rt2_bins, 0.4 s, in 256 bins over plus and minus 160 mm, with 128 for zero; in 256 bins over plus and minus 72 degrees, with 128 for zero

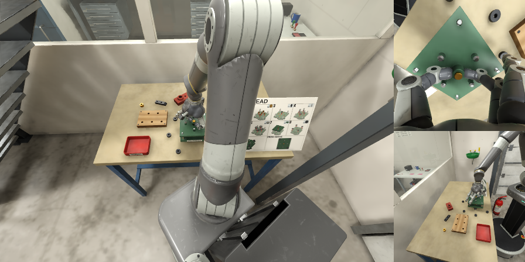R 443 -187 105, 6 1 -100, 98 18 6, 19, tips 0 -25 157, 30 100 175, 0 17 160, -30 100 174. Base. Head -36 55. Camera -1 114 794, 46 -34 -82, -59 -81 0

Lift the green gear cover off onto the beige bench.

0 128 127 146 128 128 128 248 128 128 128 128 126 128 128 128 128 128 126 129 128 128 128 128 128
